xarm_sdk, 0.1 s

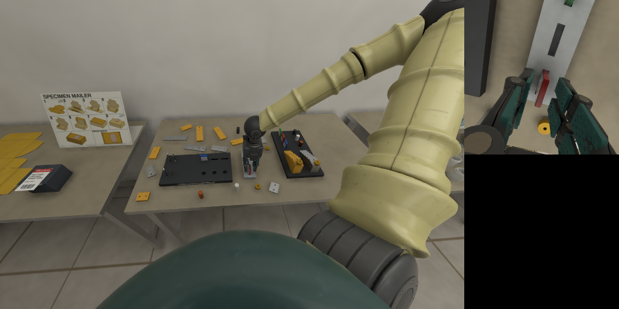R 494 -335 66, 0 0 -100, -43 -90 0, 30. Base. Head -28 47. Camera 121 -38 653, 60 -32 -73, -47 -88 0
arm.set_servo_cartesian([493.7, -334.6, 65.6, -180.0, 0.0, -25.6])
arm.set_gripper_position(231)
base.move(0.0, 0.0, 0.0)
head.move(-28.0, 47.2)

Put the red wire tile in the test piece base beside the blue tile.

arm.set_servo_cartesian([493.5, -334.8, 51.7, -179.8, -0.1, -25.7])
arm.set_gripper_position(3)
head.move(-27.9, 47.2)
